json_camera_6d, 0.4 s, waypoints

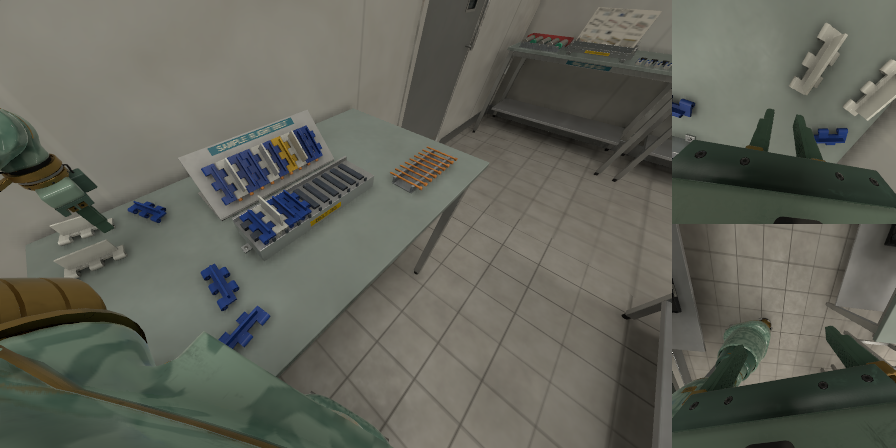R 544 161 177, 0 66 75, 90 33 -29, 110. L -519 -3 496, 1 65 76, -80 -45 40, 28. Base. Head 26 49. Camera 1340, 0 -66 -75
{"right": {"position": [0.544, 0.161, 0.177], "rotation": [0.437, -0.679, 0.590, 0.899, 0.330, -0.288], "gripper": 0.110}, "left": {"position": [-0.519, -0.003, 0.496], "rotation": [-0.601, 0.613, -0.512, -0.799, -0.453, 0.395], "gripper": 0.028}, "base": [0.000, 0.000, 0.000], "head": [0.451, 0.848]}

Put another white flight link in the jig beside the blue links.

{"right": {"position": [0.545, 0.161, 0.178], "rotation": [0.437, -0.678, 0.591, 0.899, 0.329, -0.288], "gripper": 0.110}, "left": {"position": [-0.601, 0.032, 0.495], "rotation": [-0.799, 0.454, -0.395, -0.602, -0.606, 0.521], "gripper": 0.028}, "base": [0.000, 0.000, 0.000], "head": [0.451, 0.848]}
